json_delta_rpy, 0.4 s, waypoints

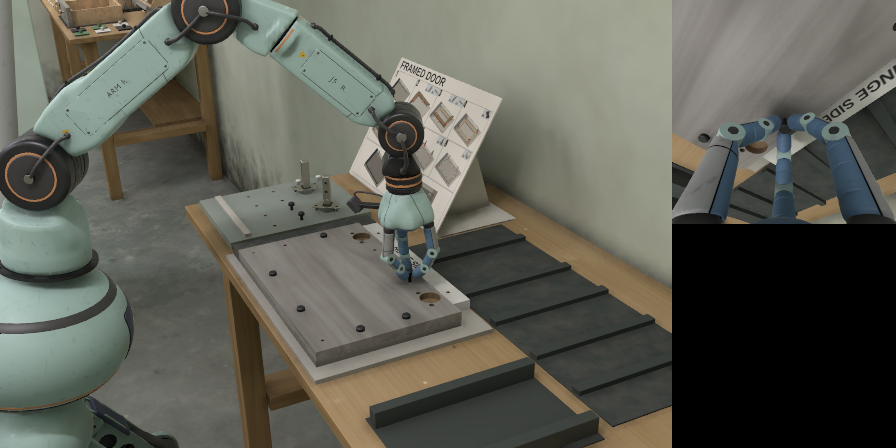R 507 -232 42, 3 -2 -100, 97 25 2, 10, tips 0 -12 146, 12 6 146, -11 6 146. Base. Camera -71 -1340 699, 34 84 -41, 92 -40 -5

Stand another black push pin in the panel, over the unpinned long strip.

{"arm": {"position": {"x": 0.0, "y": -0.2, "z": -0.2}, "rotation": {"roll": 0.6, "pitch": 0.5, "yaw": 0.0}, "grip": 0.14, "thumb": {"thumb_x": 0.0, "thumb_y": -5.4, "thumb_z": 0.1}, "index": {"index_x": 4.3, "index_y": 3.1, "index_z": 0.1}, "middle": {"middle_x": -4.4, "middle_y": 2.1, "middle_z": 0.1}}, "base": {"forward": 0.0, "left": -0.1, "turn_left": 0.0}}
